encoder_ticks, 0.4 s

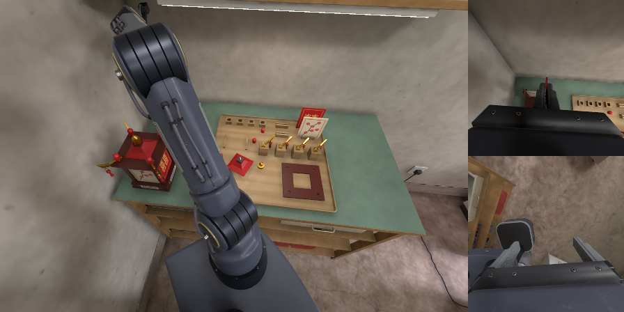R joints 28 1 1 83 -18 87 -28, 342 -463 348, 0 0 -100, 0 -100 0, 110. L joints 109 15 21 67 28 47 -51, 124 821 332, 41 56 -72, 81 -58 1, 3. Torso joints 481. Base. Head 62 55. Camera 5 65 724, 27 51 -82, 88 -47 0
2364,2059,2056,2991,1846,3037,1734,110,3289,2214,2284,2806,2370,2585,1465,3,481,0,0,2048,2753,2673

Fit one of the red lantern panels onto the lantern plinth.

2364,2059,2056,2992,1845,3036,1735,110,3321,2332,2259,2618,2374,2681,1436,0,481,0,0,2048,2753,2673
